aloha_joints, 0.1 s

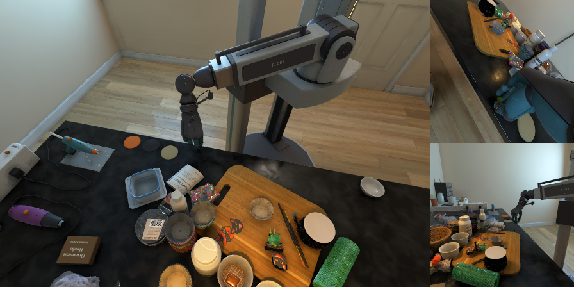R joints 108 79 42 36 -80 -94, -5 -509 32, -3 2 -100, 94 -34 -3, 12, tips 15 34 122, 23 60 122, 7 62 123, -8 29 69, -17 31 61. Torso joints 598. Camera 478 -729 671, -54 33 -77, 52 85 0
[1.881, 1.375, 0.042, 0.622, -1.391, -1.649, 0.13, 0.015, 0.034, 0.122, 0.023, 0.060, 0.122, 0.007, 0.062, 0.123, -0.008, 0.029, 0.069, -0.017, 0.031, 0.061, 0.598]

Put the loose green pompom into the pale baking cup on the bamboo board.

[1.847, 1.433, 0.038, 0.618, -1.427, -1.598, 0.00, 0.014, 0.039, 0.121, 0.023, 0.059, 0.122, 0.007, 0.058, 0.122, -0.008, 0.029, 0.067, -0.017, 0.031, 0.061, 0.598]
